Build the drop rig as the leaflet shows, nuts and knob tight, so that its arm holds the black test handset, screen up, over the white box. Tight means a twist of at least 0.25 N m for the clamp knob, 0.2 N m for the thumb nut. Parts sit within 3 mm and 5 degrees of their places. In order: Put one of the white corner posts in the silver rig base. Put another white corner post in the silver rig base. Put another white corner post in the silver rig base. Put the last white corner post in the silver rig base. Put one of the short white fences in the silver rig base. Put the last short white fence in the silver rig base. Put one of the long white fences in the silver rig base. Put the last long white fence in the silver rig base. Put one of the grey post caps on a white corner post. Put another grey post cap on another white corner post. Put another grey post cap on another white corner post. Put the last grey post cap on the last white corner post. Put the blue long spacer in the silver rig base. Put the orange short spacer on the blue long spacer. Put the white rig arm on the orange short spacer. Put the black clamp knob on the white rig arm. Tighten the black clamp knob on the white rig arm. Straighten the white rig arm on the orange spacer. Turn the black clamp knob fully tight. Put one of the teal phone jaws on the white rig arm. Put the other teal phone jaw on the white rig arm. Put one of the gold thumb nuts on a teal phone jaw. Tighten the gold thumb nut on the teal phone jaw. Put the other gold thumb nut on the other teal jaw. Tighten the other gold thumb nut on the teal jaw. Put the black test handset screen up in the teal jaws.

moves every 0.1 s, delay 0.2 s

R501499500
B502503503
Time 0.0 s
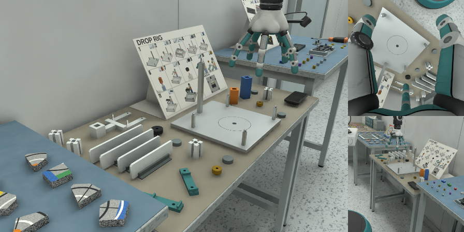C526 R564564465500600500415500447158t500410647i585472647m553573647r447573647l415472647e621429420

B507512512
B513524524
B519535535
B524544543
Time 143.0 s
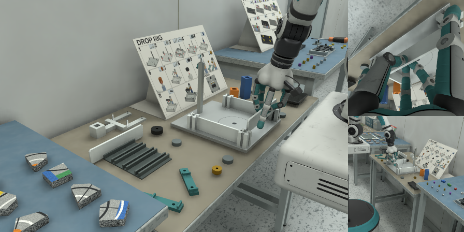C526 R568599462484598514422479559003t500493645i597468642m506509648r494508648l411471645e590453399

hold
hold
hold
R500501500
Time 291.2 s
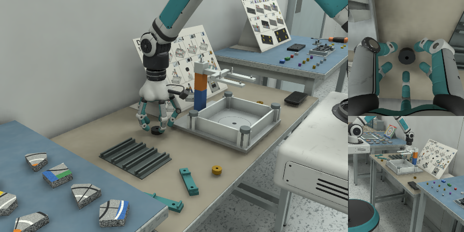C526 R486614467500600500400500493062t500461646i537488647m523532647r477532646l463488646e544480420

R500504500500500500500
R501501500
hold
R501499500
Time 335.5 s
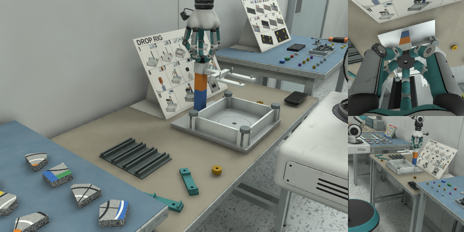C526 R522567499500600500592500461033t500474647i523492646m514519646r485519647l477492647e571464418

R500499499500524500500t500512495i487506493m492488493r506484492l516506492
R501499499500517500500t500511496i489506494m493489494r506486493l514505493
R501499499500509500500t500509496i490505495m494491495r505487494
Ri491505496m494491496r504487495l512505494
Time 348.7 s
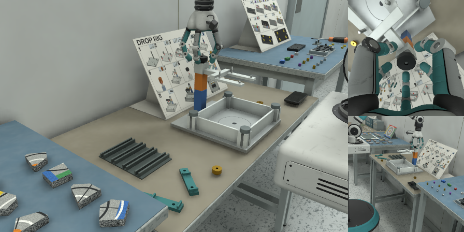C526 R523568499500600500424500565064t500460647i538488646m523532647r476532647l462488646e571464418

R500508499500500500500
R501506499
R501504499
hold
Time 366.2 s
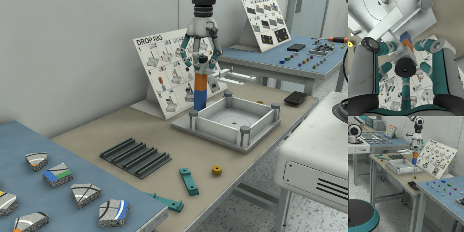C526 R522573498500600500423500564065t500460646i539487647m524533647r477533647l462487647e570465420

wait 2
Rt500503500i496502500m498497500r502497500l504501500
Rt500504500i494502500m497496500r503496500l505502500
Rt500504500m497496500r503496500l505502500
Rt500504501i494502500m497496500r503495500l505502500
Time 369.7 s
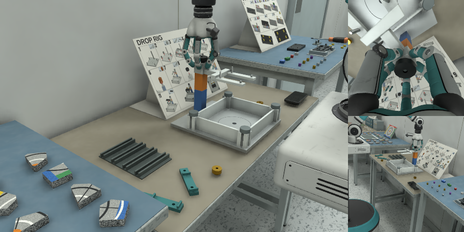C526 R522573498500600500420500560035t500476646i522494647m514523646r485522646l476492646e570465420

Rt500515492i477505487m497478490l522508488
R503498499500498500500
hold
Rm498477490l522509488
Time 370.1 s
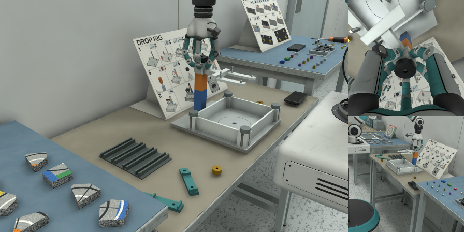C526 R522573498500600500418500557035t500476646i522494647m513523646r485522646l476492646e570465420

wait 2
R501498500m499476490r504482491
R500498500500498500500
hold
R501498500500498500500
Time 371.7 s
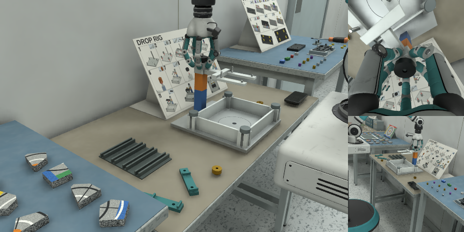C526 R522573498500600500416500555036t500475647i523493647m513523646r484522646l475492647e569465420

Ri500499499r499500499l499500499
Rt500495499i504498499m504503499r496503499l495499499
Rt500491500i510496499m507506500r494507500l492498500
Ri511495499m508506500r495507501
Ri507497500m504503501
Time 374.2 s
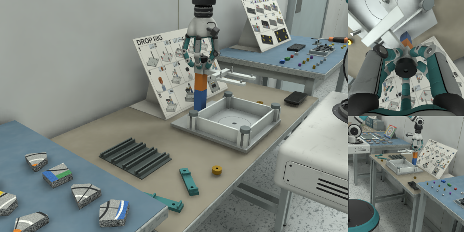C526 R522573498500600500420500560042t500476647i524492647m517525647r482526647l474492647e570465420

R501499499500496500500t500510495r505490495
R501499499500497500500t500511495i486504493m494487494r504489496l517506492
R501499499500497501500t500512494i484504492m493485493r505488494l519507490
R500499499500496501500t500514493i482504491m493482492r507486493l521507489
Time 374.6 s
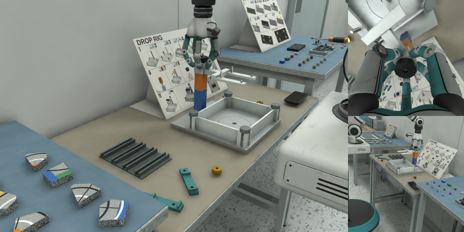C526 R522573498500600500417500556036t500476646i523493646m514524646r485523645l476492647e569465420

R500499499500496500500t500514492i481504490m493481491r508485492l522508488
Ri481503490
Rm494481491r507486493
hold
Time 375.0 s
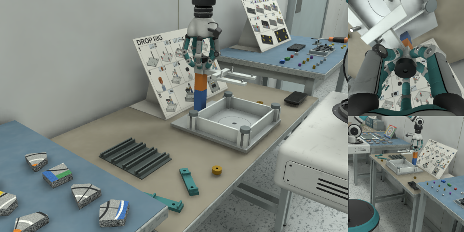C526 R522573498500600500415500553036t500476646i523494646m513524646r485522645l476492647e569465420

Rt500515493m495481491l521509488
hold
Ri481502490m496480491r506486493
hold
Rt500511495i485502493m494487494r504489495l517507492
Rt500504498i495501498m499495498r502496499l506502498
Rt500499500i501500500m500501500r500501500l499500500
R501499500
Ri501500500m501500500r500501500
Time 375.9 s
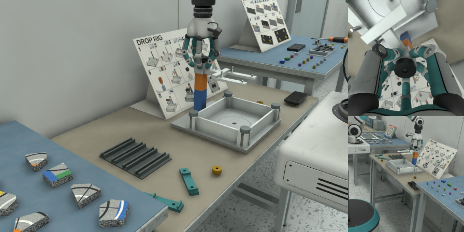C526 R522573498500600500415500552036t500476646i523493646m513524646r485522645l476491647e569465420

Rt500499500m501500500r499501500l500500499
Rt500497500i502499500m503502500r498502500l498499500
Rt500492500i507497500m506505500r495505500l492498500
Rt500492500i509496500m508506500r495506501l492498500
Ri507497500m505503500r496504501l494499500
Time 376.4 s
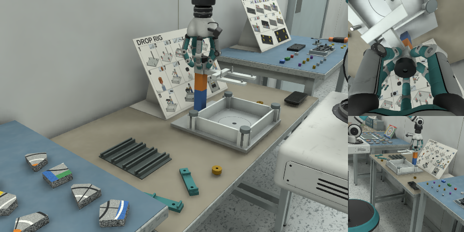C526 R522573499500600500415500552041t500473647i525493646m514526646r484524646l474491647e569465420

Rm502500501
Rr500499500
Rm499498500r500499500
hold
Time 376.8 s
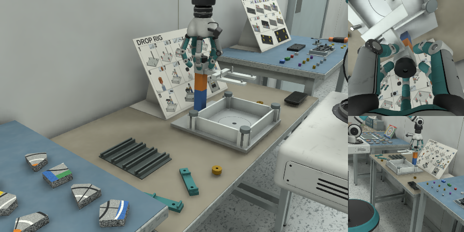C526 R522573499500600500415500552055t500465647i534490646m521530647r479529646l467489647e569465420

R501499499500499500500m500499500
R501498499500498500500
R501496499500497500500
R501492499500494500500
R501490499500492500500
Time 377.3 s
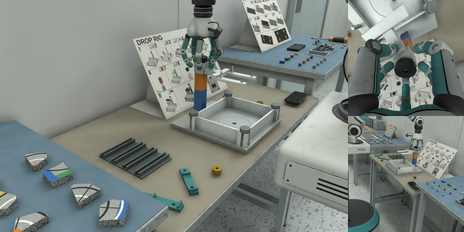C526 R522573498500600500414500550054t500465647i534490646m521529647r479528646l467489647e569465420

R501489499500491500500
R502490499500492500500
R502492500500494500500
R501494500500496500500
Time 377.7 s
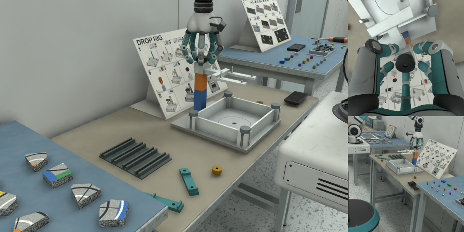C526 R522569498500600500408500540054t500465647i534490646m521529647r479528646l467489647e570464419

hold
R501498499500499500500
hold
R501499500
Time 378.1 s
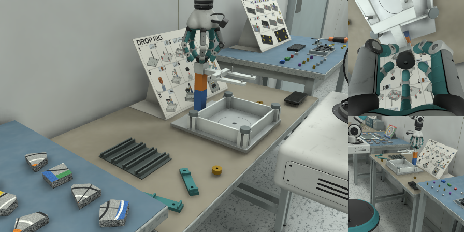C526 R522567498500600500406500535054t500465647i534490646m521529647r479528646l467489647e571464418

Rt500502500i499500500m499498500r501499500l502501500
Rt500505500i496501500m497496500r503497500l505502500
R501500501m497496500
Rt500505500i496501500m497496500r503497500l505501500
Rt500505500i496501500m497496500r503496500l506501500
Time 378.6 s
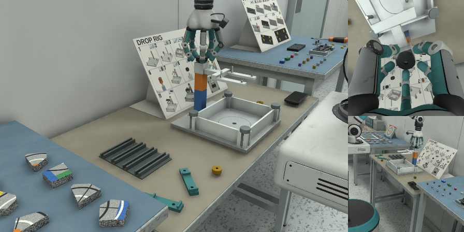C526 R522567498500600500406500535049t500468647i532490646m519526647r481526646l469490647e571464418

Rt500505500i496501500m497496500l506501500
Rt500505500i496501500m497495500r503496500l506502500
Rt500505500i496501500m499499499r503496500l506502499
Rt500500499i496501500m500500499r503496500l501501499
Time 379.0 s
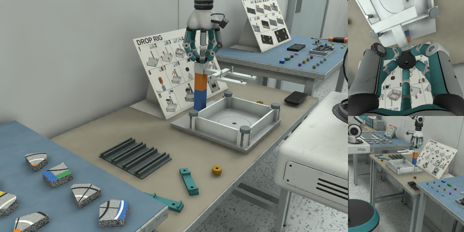C526 R522567499500600500406500535039t500474647i527491646m516522647r484523646l475492647e571464418

Rt500499499i496501500r503496500
Rt500505498i496501498m496494497r503496498l506502497
Rt500513495i487504493m490486493r508488493l517505492
Rt500516493i482506490m487482490r512484489l521507489
hold
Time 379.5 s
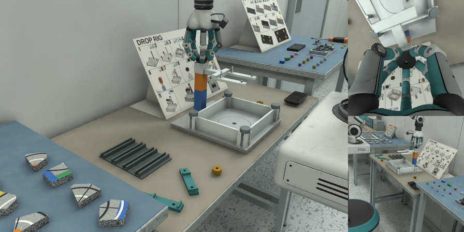C526 R522567499500600500406500535034t500476646i524492646m516521646r486520647l477492646e571464418

Rl519507490
hold
R500499499500501501500r510485490
R500498499500506501500
R500498499500512500500t500515493i482506491m488482490r511484490l520508489
R500499499500520500500t500517492i479507489m486480488r512481488l522508487
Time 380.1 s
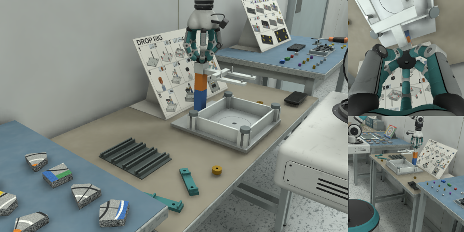C526 R523567499500600500408500538033t500476646i524492646m515521646r487519646l478493646e571464418

R500499499500526500500t500519490i477508487m484478486r513479486l525509485
R500499499500529500500t500520489i476509485m483478484r514478485l526509484
R500498499500530500500
R500498499501530501500r513478485
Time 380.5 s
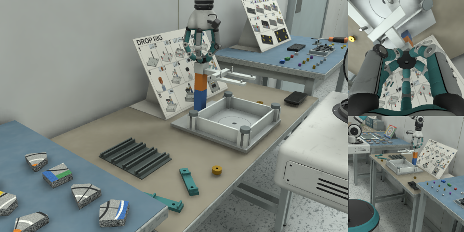C526 R523567499500600500423500563032t500476646i524492646m515521646r487519646l479493646e571464418

R500498499501528501500
R500498499500523500500
R500498500500517500500
R500498500500510500500
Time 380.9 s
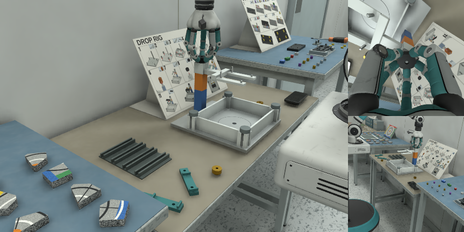C526 R523567499500600500458500591032t500477646i524492646m516520646r488520646l479494646e571464418

Ri477511485r511477485l525507484
hold
hold
R500498499501505501500i477511486m482479484r510477486l525506485
R500497499501510501500
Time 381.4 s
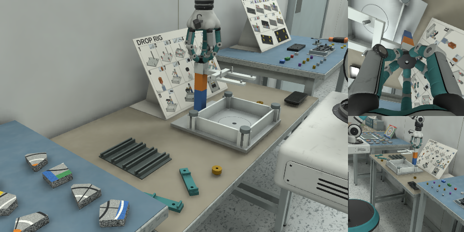C526 R523567499500600500465501594032t500477646i524491646m516520646r489520646l479494646e571464418

R500497499500515500500
R500497500500519500500
R500497500500521500500i477512486m481479484r509476486l526505485
R500497500501521500500
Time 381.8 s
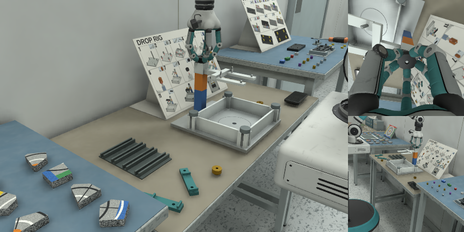C526 R523567499500600500481500598032t500477646i524492646m516520646r488520646l479494646e571464418

R500498500501517500500
R500498500500513501500
hold
Rt501521489i478514486r508476486
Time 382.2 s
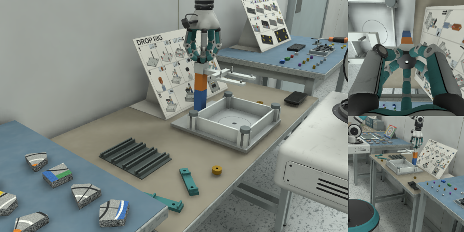C526 R523567498500600500504500600032t500477646i524491646m516520646r488520646l479494646e571464418

R500498500501502500500
hold
Rt501521489r507475486l526503485
Rt501517491i483510490m483482488r506481490l520502490
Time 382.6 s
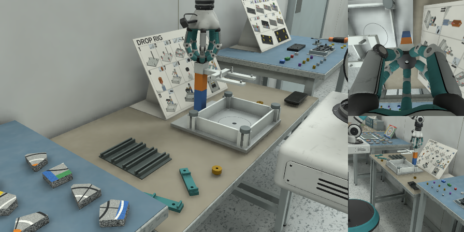C526 R523567498500600500509500600032t500477646i524491646m516520646r489520646l479494646e571464418

Rt501510496i496505498m489490494r502485494l507498498
Rt500483505i528495507m504511504r488510505l472488507
Rt500453506i562483501m525538505r470535506l439479502
R500499500t500441501i580473486m533547502r466544503l419474488
Rt500455497i563477478m527536499r470542497l438482482
Rt500476494i535487480m518523494r482526493l466490483
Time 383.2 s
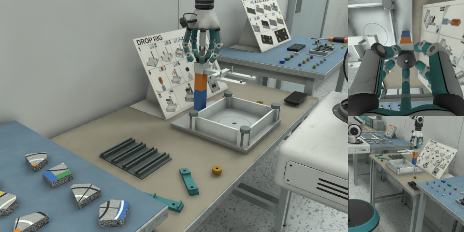C526 R523567499500600500510500599060t500460652i547487653m521531651r478529651l457484653e571464418

Rt500488496r491514495l486496491
Ri507498494l489496491
Rm502503498
R501498499t500505500m500500499r501499500
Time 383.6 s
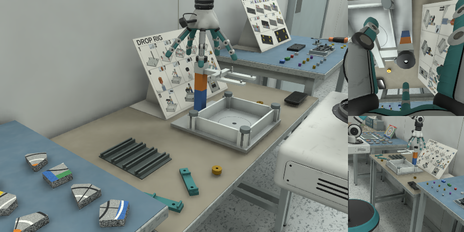C526 R523567499500600500511500599158t500413648i609465632m551570648r448570648l395466636e571464418

R500492499t500511500m498497499r503496500
R498485497t500513500m496494500r505493500l499500499
R496480490t500510500m494492500r506492500
R494479480500501500500t500507500m494491500r506492500
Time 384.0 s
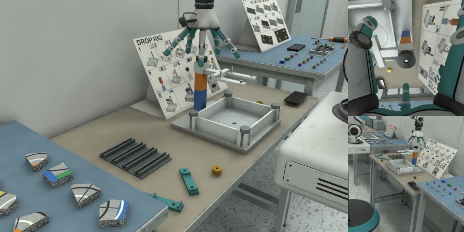C526 R522565499500600500511500599154t500418647i613464629m551570647r450569647l388463630e571463417

R492487468500502500500t500505500m494491500r506492500
R489498459500503500500t500504500m494491500r506492500
R487505453500503500500t500504500m493491500r506491500
R486508450499504500500t500505500m493491500r506491500
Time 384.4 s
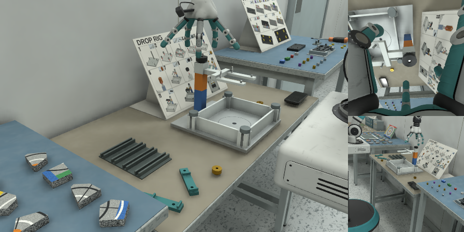C526 R519559488500600501513499599130t500427647i613464629m543559647r457559647l388463629e573459408

R486509450499504500500t500507500m493491500r506491500
R487508451499503500500t500508500m493491500r506491500
R488507451499503500500t500508500m493491500r507491500
R488507452500504501500t500508500m493491500r507491500
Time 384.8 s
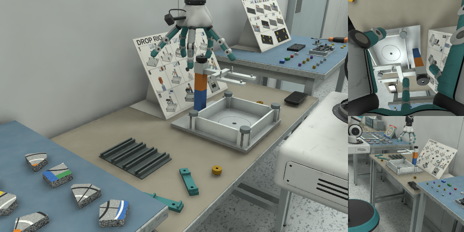C526 R513562469500600501518499598112t500433647i613464629m536550647r463550647l388463629e575456400

R488507452500504501500t500508500m493490500r507491500
R487508451499503500500t500508500m493490500r507491500
R487513451499503500500t500509500m493490500r507490500
R489518453499504501500t500510500m493490500r507490500
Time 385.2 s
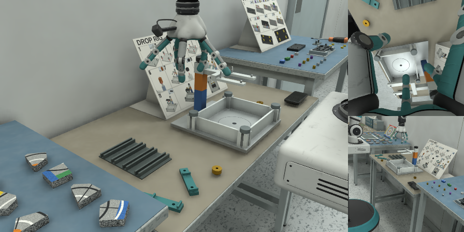C526 R508565448500600501523499597087t500443647i613464629m528539647r471540647l388463629e577453392

R493520455499504501500t500510500m497495500r504495500
R497520456499503500500t500511499m497495499r504495499
R497521456499503500500t500511499r503496499
R496522457500504501500t500505500m499499500r501499500
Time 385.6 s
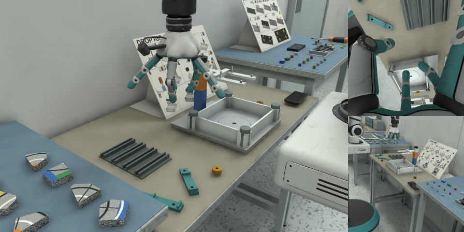C526 R502573427500600501529499596062t500454647i613464629m521528647r479529647l387463629e577453387

R497523457500504501500t500503499i499500501m497496499r503496499l501500501
R499524456499504501500t500501500i500499500m499500500r500499500l499500500
R499525457499504500500t500504500
R498527460499503500500t500503499i499500500m499498499r501498499l501500501
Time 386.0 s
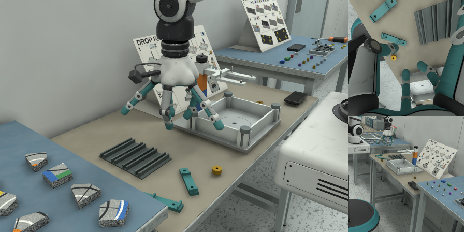C526 R501583408500600501534499594052t500463647i613464629m519526646r481527647l388463629e574453384

R495532467499502501500t500509497i497502503m495493497r505493497l503501503
R492536475t500501500i501500500m501501500r500501500l499500499
R492534483t500501500i501500500m499500500r501499500l499500499
R492530489t500498502i501499499m503504502r497504502
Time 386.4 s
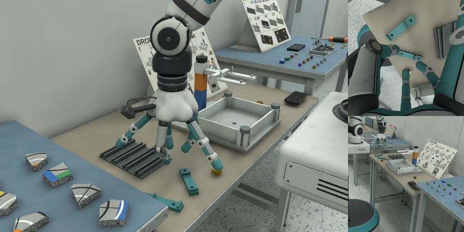C526 R499595391500600501538499592044t500468645i611464630m517523645r483524645l388464630e565456382

R494522493t500499501l498499498
R496515494
R498509496
R499505498l499500499
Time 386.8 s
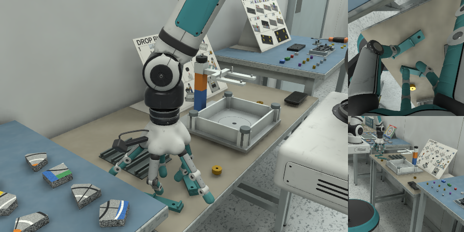C526 R495609385500600500539500592046t500468646i612463630m518525646r482525646l389464631e552461381

R500502499500501500500
hold
R501499500
Rl498499498
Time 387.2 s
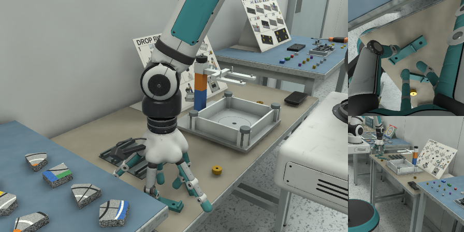C526 R494612384500600500539500592047t500468646i612463630m519525646r481526647l388464630e549463380

hold
hold
Rl499500499
R501499501
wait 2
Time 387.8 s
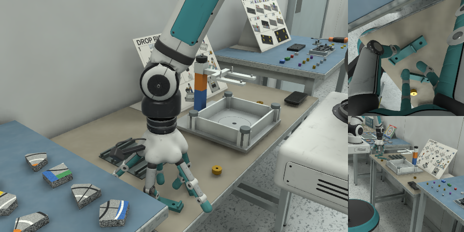C526 R494612384500600500539500592047t500468646i612463630m519525646r481526647l387463629e549463380

hold
R502500500l498499498
R502503500
R501506499
R501509498l500500499
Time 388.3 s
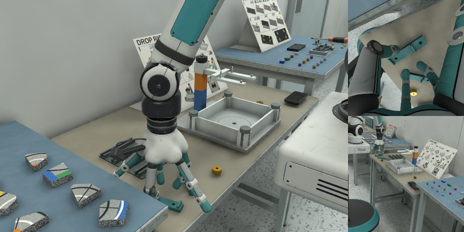C526 R494612384500600500539500592047t500468646i612463630m519525646r481526647l388464630e549463381

R501510498
R501509499
R501506499l497499497
R501504499l496499496
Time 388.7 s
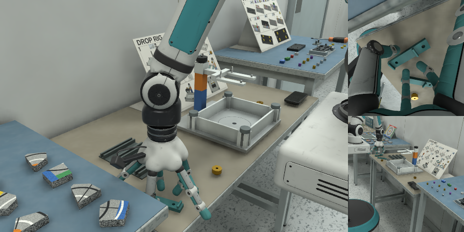C526 R494616383500600500539500592047t500468646i612463630m519525646r481526647l390464632e546465380

R501502500l496499496
Rl496499496
hold
hold
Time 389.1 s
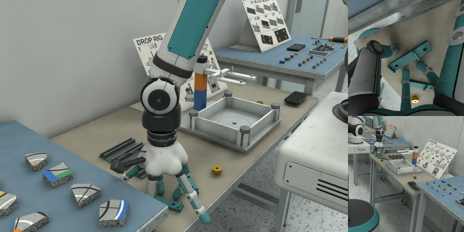C526 R494618383500600500539500592047t500468646i612463630m519525646r481526647l390465632e544466380

Rt500503500m498497500r502497500l497499497
Rt500504500m497496500r503496500l498499498
Rt500504500r503496500
Rt500504500m497496500r503496500
Rt500504500m497496500r503496500
Rt500504500m497496500r503496500
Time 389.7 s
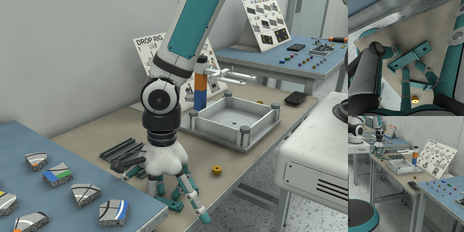C526 R494618383500600500539500592040t500472646i612463629m516522647r484522647l389464631e544466380

Rt500504500m497496500r503496500
Rt500504500m497496500r503496500
Rt500504500m497496500r503495500
Rt500504500m497496500r504495500
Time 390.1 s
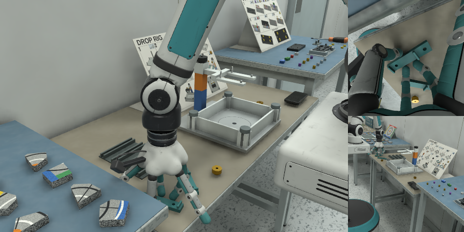C526 R494618383500600500539500592029t500477646i612463630m513518647r487518647l389464631e544466380

Rt500504501m497496500r504495500
Rt500501500m499499499r501498499
Rt500505497i500501500m497496497r503495496l499500499
Rt500510494i497502503m495492495r505492494l502501502
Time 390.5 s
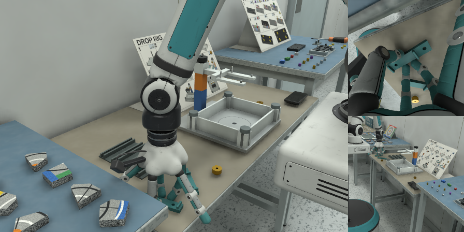C526 R494618383500600500539500592021t500480648i612463629m510515648r490514648l389464631e544466380

Rt500514492i494502505m494490494r507489493l505502504
Rt500513493i494502505r506490494l507502505
Rt500511494i494502505m496492496r504492496l507502505
Rt500505498i494502505m500496499r500495499l506502504
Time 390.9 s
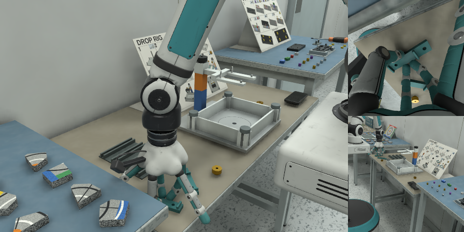C526 R494618383500600500539500592017t500481646i610465632m509513646r492513646l392465633e544466380

Ri494502505m499497499r501497499l506502504
Rm499497498r502496498
Rt500504498i498500501m498496497l504501502
Ri501500499r502495497l503501502
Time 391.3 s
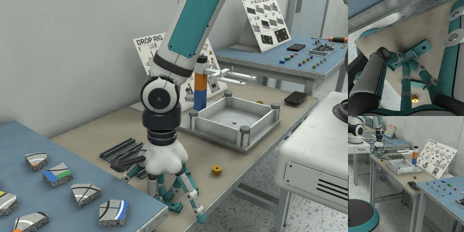C526 R494618383500600500539500592011t500485644i602467638m507511645r493511645l401468640e544466380

Rt500505497i501500499m497495497r503494496l503501502
Rt500506497i498501501m497494497l503501502
Rt500507496i495501503m496494496r504493495l504501502
Rt500505497i497501502m498495497r502495497l501500500
